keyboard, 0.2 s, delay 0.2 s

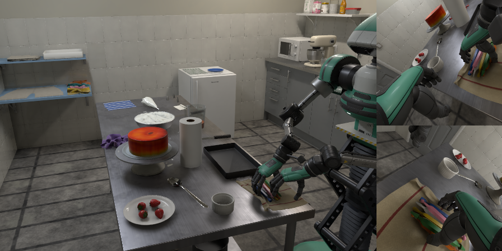R 326 737 1219, 0 100 0, -94 0 -33, 76, tips 15 1 125, 21 92 126, 4 92 126, -13 92 122, -27 91 108. L 349 649 1051, -13 99 6, 91 14 -39, 60, tips 15 -10 124, 21 -84 125, 4 -85 125, -13 -85 121, -28 -87 109. Base. Camera 1594, 0 34 94, 100 1 0

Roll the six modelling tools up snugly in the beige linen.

R> a1 s1 z20 thumb 0 1 0 index 0 1 0 little 0 1 0 L> x1
